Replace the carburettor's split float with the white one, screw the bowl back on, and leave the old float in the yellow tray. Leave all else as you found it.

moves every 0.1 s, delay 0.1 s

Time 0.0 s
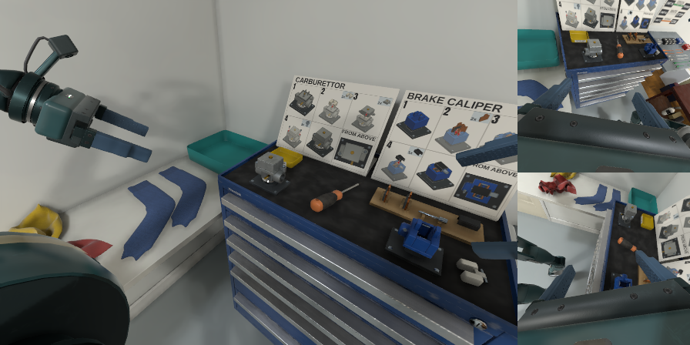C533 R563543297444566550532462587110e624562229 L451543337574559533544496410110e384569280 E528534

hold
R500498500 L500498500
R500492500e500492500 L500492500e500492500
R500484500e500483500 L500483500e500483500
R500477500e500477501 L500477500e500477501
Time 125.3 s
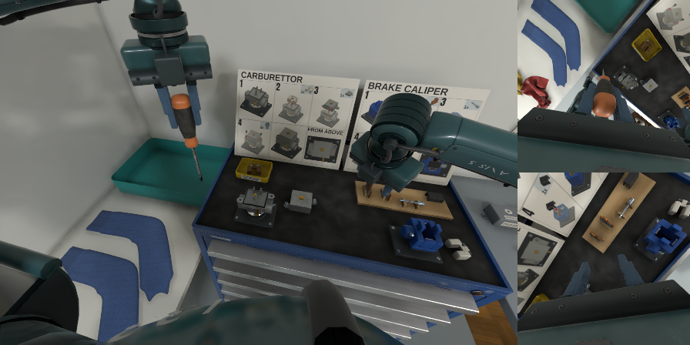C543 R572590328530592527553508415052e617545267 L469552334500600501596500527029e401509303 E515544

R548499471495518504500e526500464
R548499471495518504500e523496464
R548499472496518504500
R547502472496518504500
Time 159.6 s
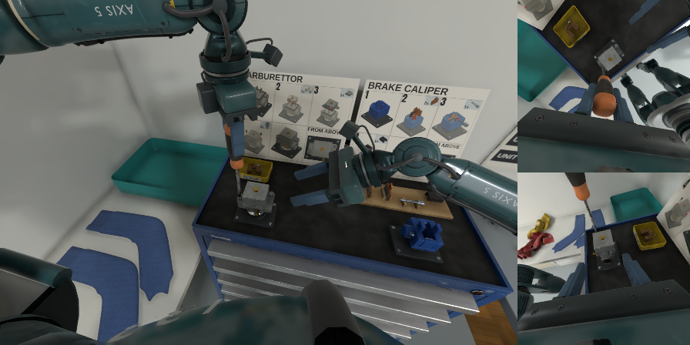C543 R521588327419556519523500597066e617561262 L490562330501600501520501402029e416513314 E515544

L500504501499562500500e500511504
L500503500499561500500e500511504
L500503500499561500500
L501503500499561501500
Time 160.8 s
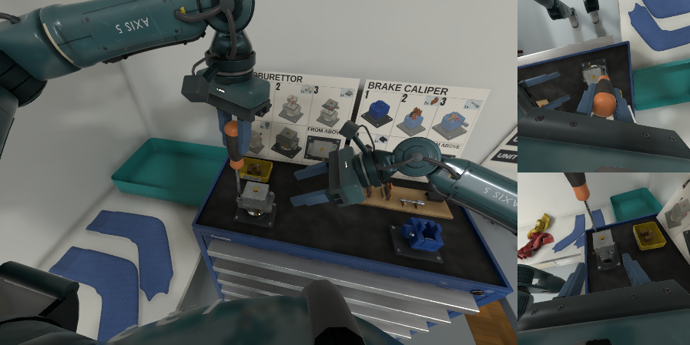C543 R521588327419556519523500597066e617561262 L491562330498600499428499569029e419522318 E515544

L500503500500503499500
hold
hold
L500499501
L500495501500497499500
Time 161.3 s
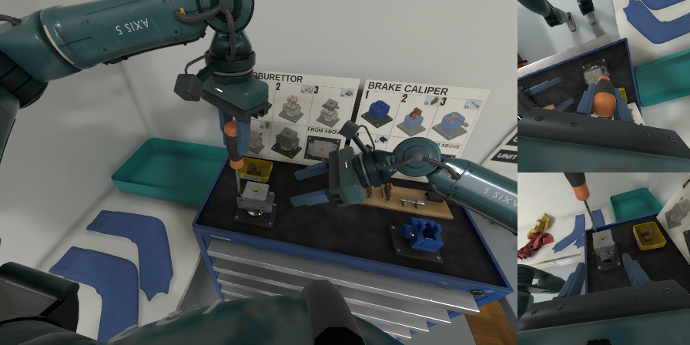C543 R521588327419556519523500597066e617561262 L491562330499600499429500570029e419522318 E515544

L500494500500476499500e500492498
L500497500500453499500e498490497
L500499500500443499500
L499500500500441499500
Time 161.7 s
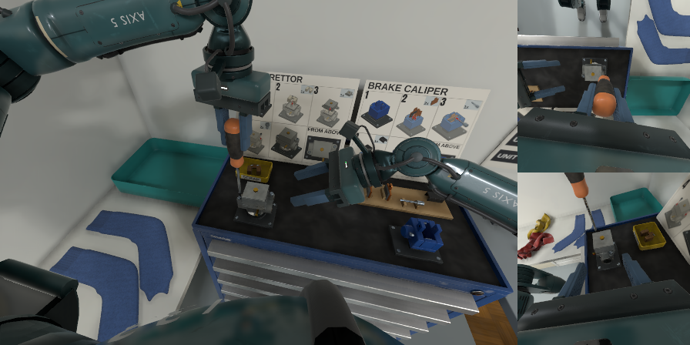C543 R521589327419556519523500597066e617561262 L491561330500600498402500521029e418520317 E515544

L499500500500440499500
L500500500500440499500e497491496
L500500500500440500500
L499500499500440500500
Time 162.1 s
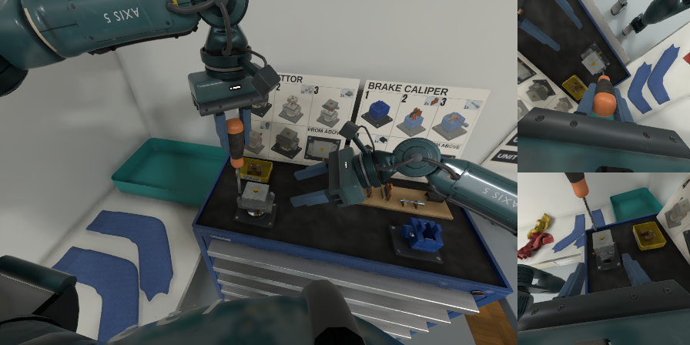C543 R521589327419556519523500597066e617561262 L491561330501600498422500437029e417516315 E515544

L499500499501440499500
L500500500501440499500e498489495
L500499500500440499500
L500499500500440499500
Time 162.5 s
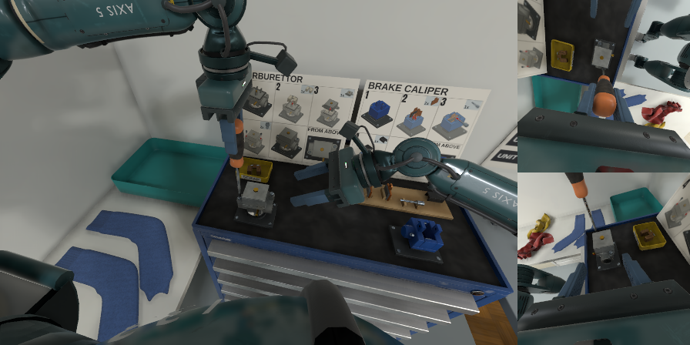C543 R521588327419556519523500597066e617561262 L491561330502600500500500400029e416513313 E515544

L499500500500441500500
L500500500500441500500e501489496
L500500499501440499500
L500499499501440499500
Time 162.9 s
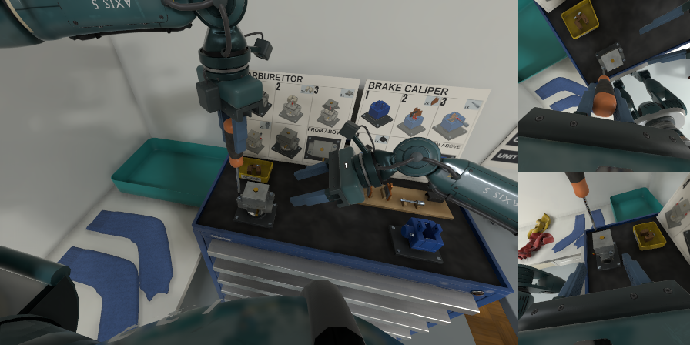C543 R521588326419556519523500597066e617561262 L490561330502600502578500437029e416509312 E515544

L500500499500440499500
L501500500500440500500e504487496
L501500500500440500500
L500500500500440500500
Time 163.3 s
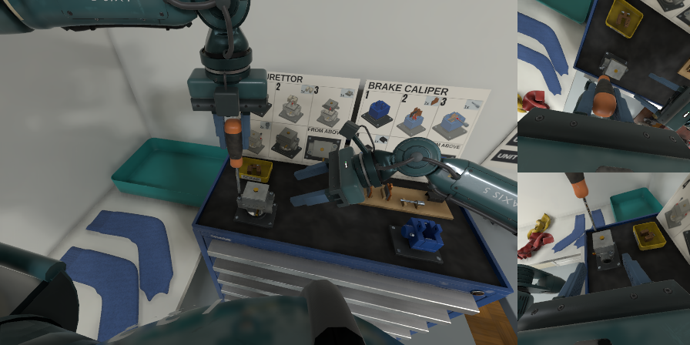C543 R521588327419556519523500597066e617561262 L491561330500600502598500521029e418504310 E515544

L500501500500440499500
L500502501501444499500e504488495
L500505500500465500500
L500506500500491500500
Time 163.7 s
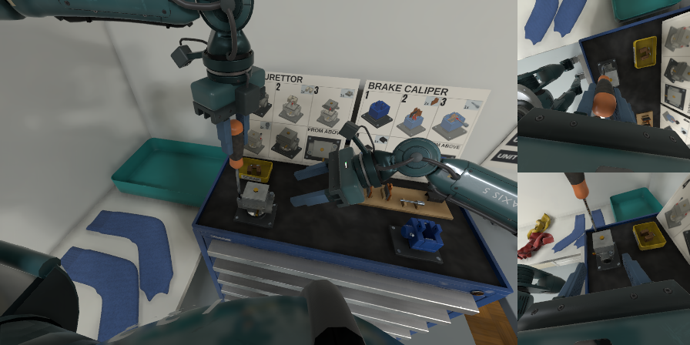C543 R521589327419556519523500597066e617561262 L491562330499600501558500581029e419500309 E515544

L500505500500523500500
L499505500499548501500
L499504500499559501500
L499504500499560500500e495512504
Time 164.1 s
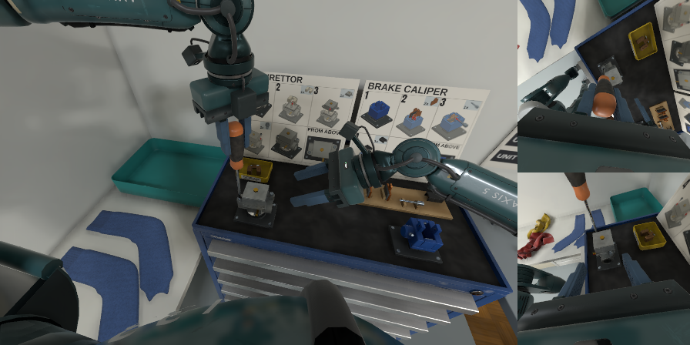C543 R521589327419556519523500597066e617561262 L491562330499600502592500539029e418504310 E515544

L499504500499561501500e496510503
L500504500499561501500
L500504500499561501500
L499504500499561500500
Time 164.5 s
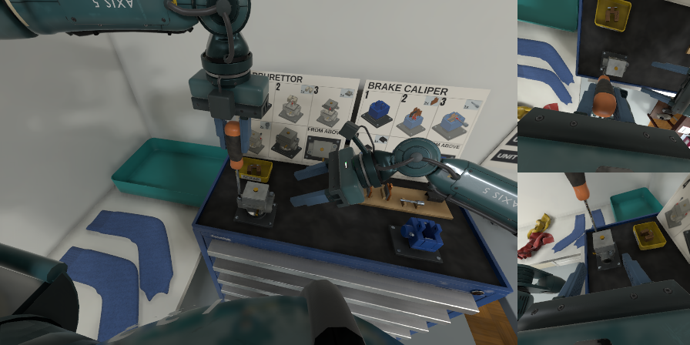C543 R521588327419556519523500597066e617561262 L491562330500600502588501453029e417508312 E515544

L499504500499561500500e496511503
L500504500499561500500e498510503
L500504501499561501500e499511504
L500504501499562501500e499511504
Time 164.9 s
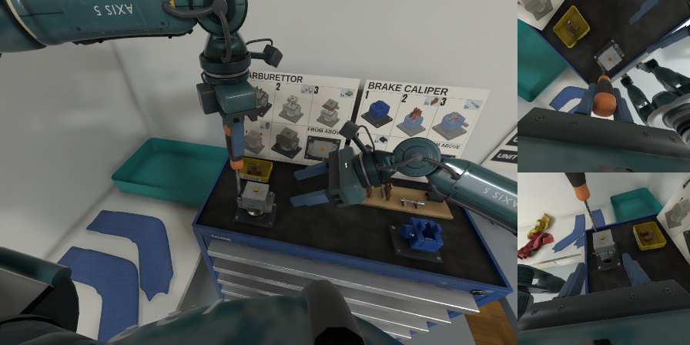C543 R521588327419556519523500597066e617561262 L490562330501600501519501402029e416512313 E515544

L500504501499561500500
L500504501499561500500
L500503500499561500500
L501503500499561501500e500508503
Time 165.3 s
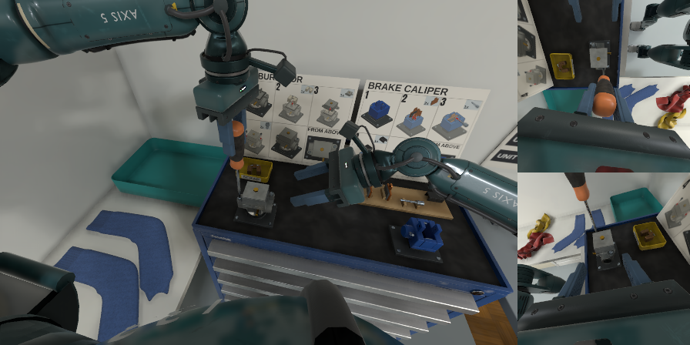C543 R521588327419556519523500597066e617561262 L490562330501600499436500423029e417516315 E515544

L501503500499561501500
L501503501499561500500
L500503500499561500500
L501503500499561500500e502508503
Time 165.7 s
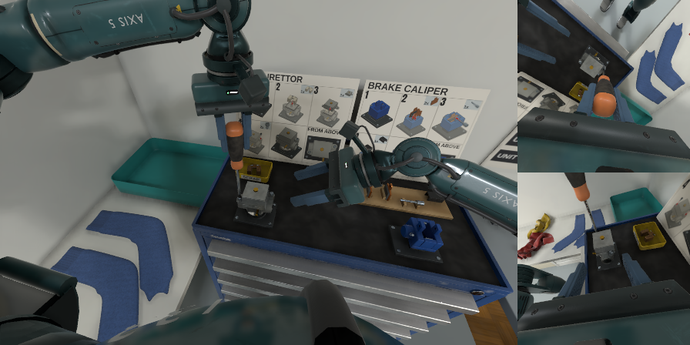C543 R521588327419556519523500597066e617561262 L491562330500600498400500502029e418520316 E515544

L501503500499561501500
L501503500499557501500
L500503500500537500500
hold
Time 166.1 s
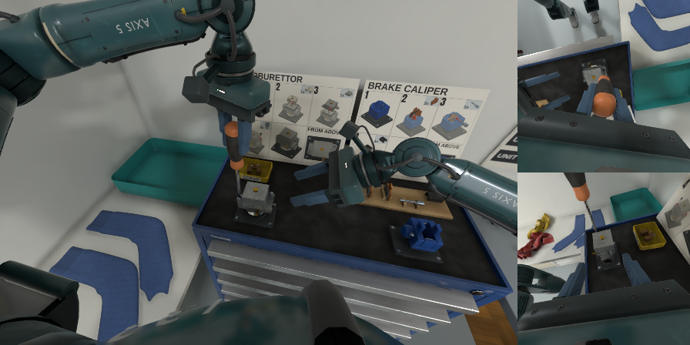C543 R521588327419556519523500597066e617561262 L491562330498600499428499569029e419522318 E515544

L500503500500503499500
hold
hold
L500499501
L500495501500497499500
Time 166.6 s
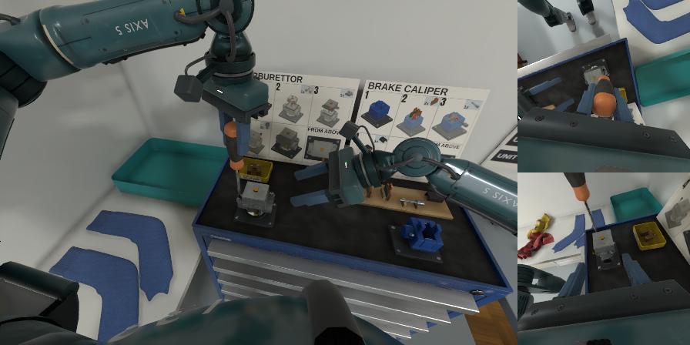C543 R521588327419556519523500597066e617561262 L491562330499600499429500571029e419522317 E515544

L500494500500476499500e498491497
L500497500500453499500
L499499500500442499500
L499500500500440499500
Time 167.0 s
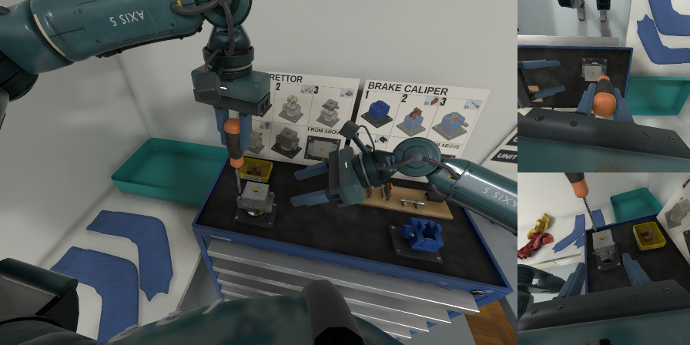C543 R521588327419556519523500597066e617561262 L491561330500600498402500521029e418519316 E515544

L499500500500440499500e497491496
L500500500500441500500
L500500500500440499500
L500500500501440499500
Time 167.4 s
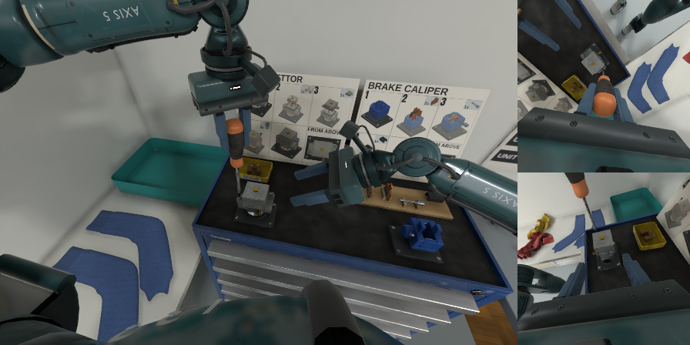C543 R521588327419556519523500597066e617561262 L490561330501600498422500437029e417516315 E515544

L499500499500440499500e498489495
L499499499500440499500
L500499500500440499500
L500500500500440500500
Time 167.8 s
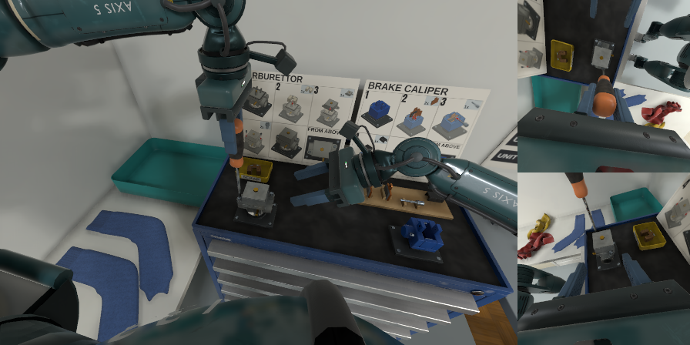C543 R521588327419556519523500597066e617561262 L490561330502600500500500400029e416512313 E515544

L500500500500440500500
L500500499501440500500e501487495
L500500499501440499500
L500500499500441499500
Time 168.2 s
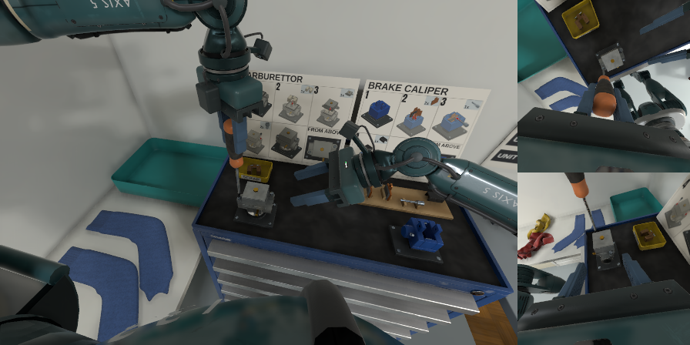C543 R521588327419556519523500597066e617561262 L490561330501600502578500437029e416508311 E515544

L500500500500440499500
L500499501500440500500e504487495
L500500500500440500500
L501500500501440500500
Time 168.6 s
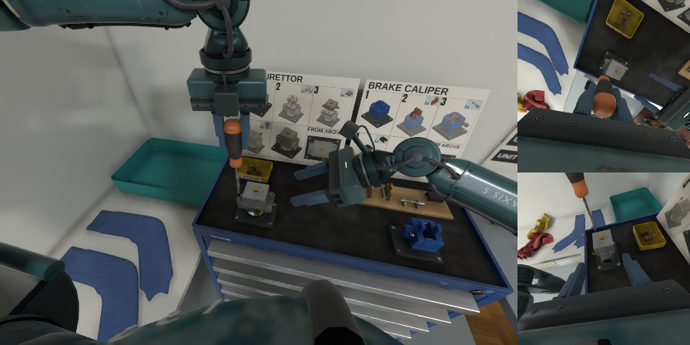C543 R521588327419556519523500597066e617561262 L491561330500600502598500521029e418503310 E515544

L500501500500440500500
L500502500500444499500e504488495
L500502500500465499500
L500500500500488500500
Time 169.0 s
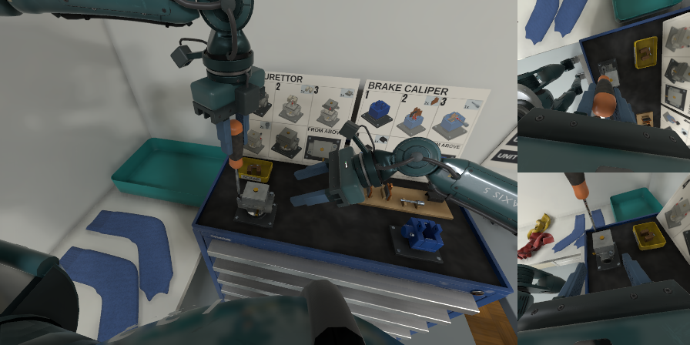C543 R521588327419556519523500597066e617561262 L491562330499600501558500581029e419499308 E515544

L500500500500498500500
hold
hold
L500502500
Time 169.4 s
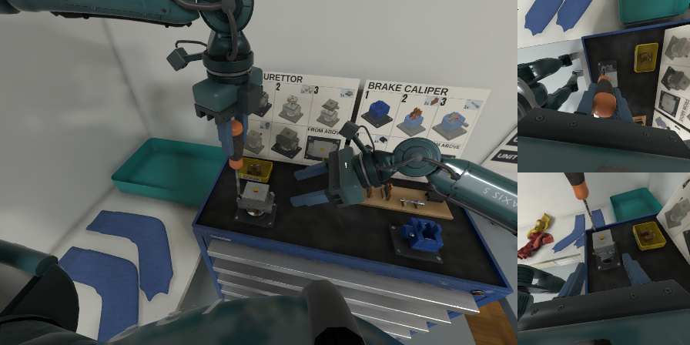C543 R521589327419556519523500597066e617561262 L491562330499600501556500583029e419499308 E515544

L500505500500504500500
L500505499500525501500
L499505499499547501500
L499504500499558501500
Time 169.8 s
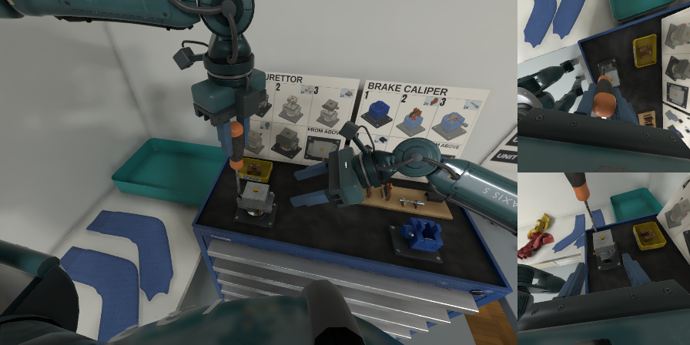C543 R521589327419556519523500597066e617561262 L491562330499600502581499558029e419501309 E515544

L499504500499560500500e495512504
L499504500499561501500
L500504500499561501500
L500504500499560501500
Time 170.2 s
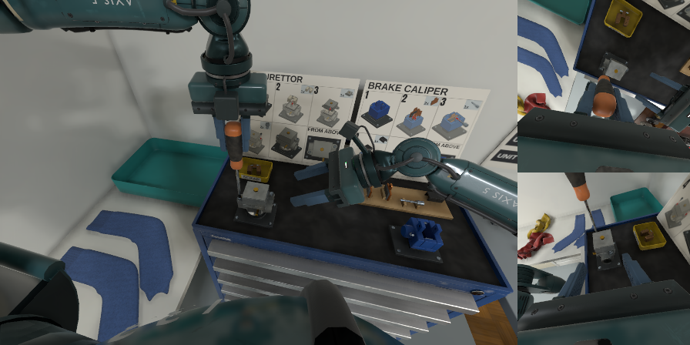C543 R521588327419556519523500597066e617561262 L491562330500600502596500473029e417506311 E515544

L499504500499560500500e497512504
L499504500499561500500e497510503
L500504500499558501500
L500504500499544501500
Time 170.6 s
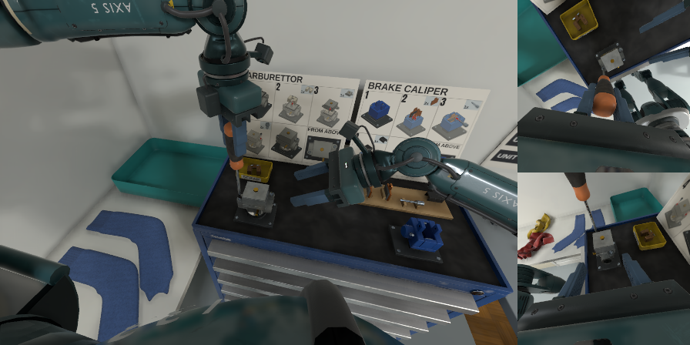C543 R521588327419556519523500597066e617561262 L490562330502600502542501409029e416510313 E515544

L500504501499529500500
L500504500499522500500
L500504500499521500500
L500504500499521500500
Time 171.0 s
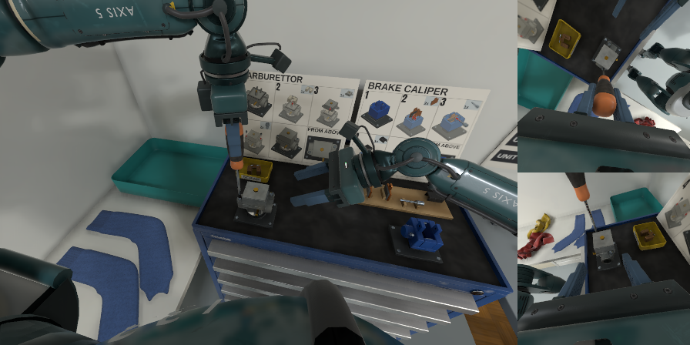C543 R521588327419556519523500597066e617561262 L490562330502600501505501400029e416513313 E515544

L500504500499520500500
L500504500499520500500
L500504500499520500500
L500504500499520500500e499501500
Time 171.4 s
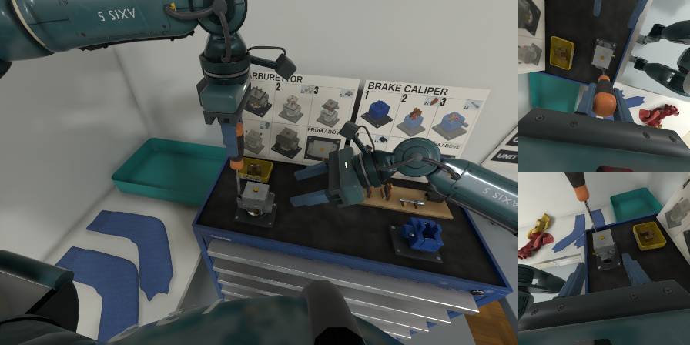C543 R521588327419556519523500597066e617561262 L490562330502600500476500403029e416514314 E515544

L500504500499520500500
L500503500499520500500
L500503500499521500500
L500503500499521500500
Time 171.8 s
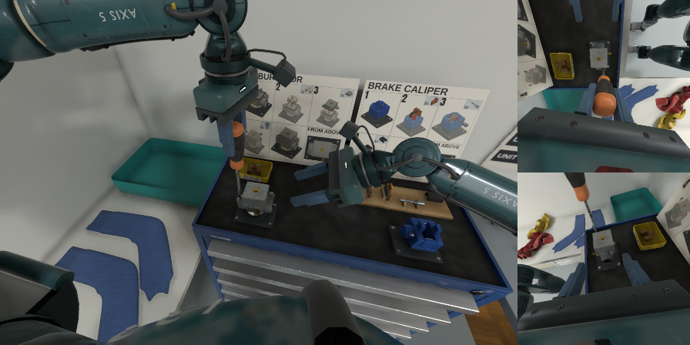C543 R521588327419556519523500597066e617561262 L490562330502600499448500414029e416515314 E515544

L500503500499520500500
L500503500499520500500
L500503500499520500500
L500500500500497500500
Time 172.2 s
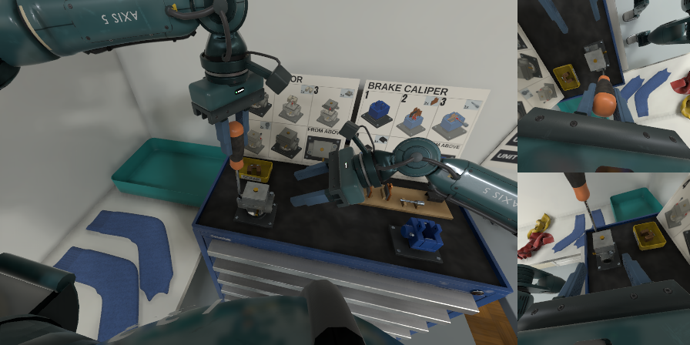C543 R521588327419556519523500597066e617561262 L490562330501600499426500433029e417516315 E515544

hold
hold
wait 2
L500503501500501500500
L500506501499506500500
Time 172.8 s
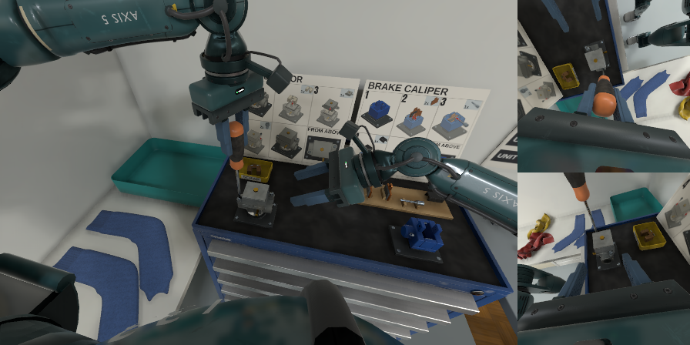C543 R521588327419556519523500597066e617561262 L490562330501600499433500426029e417516315 E515544

L500506501499523501500
L500506500499541501500
L500506500499551501500e500506502
L500506500499554501500e501505502
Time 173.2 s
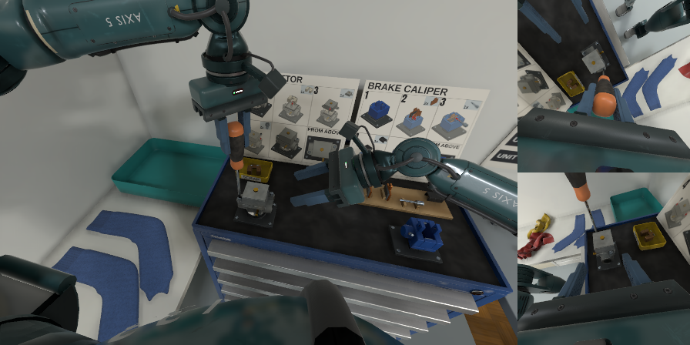C543 R521588327419556519523500597066e617561262 L490562330501600498409500460029e417518316 E515544

L500506501499555501500
L501506501499555501500
L501506500499555501500
L500506500500551500500
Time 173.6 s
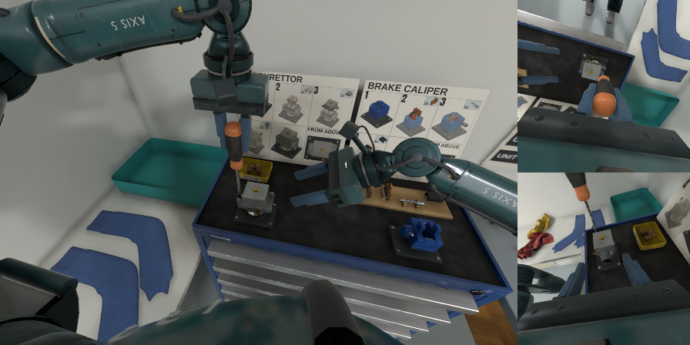C543 R521588327419556519523500597066e617561262 L491562330499600498408500538029e419521317 E515544

L500506500500533500500e500505501
Le499501500
hold
hold
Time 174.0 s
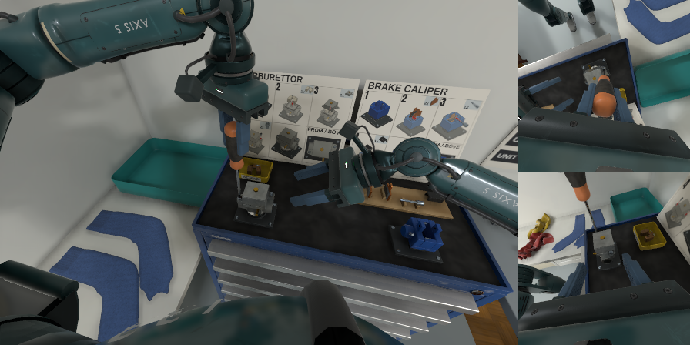C543 R521588327419556519523500597066e617561262 L491563330499600499429500570029e419521317 E515544

L500500501
L500495501500497500500
L500494501500479499500
L500497500501459499500
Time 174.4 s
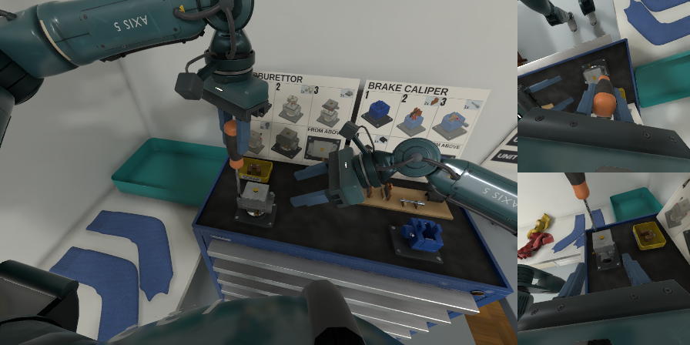C543 R521589326419556519523500597066e617561262 L491561330499600498421500561029e419520317 E515544

L499499500500449500500e498492497
L499500500500448500500
L500500500500447499500
L500500500501447499500
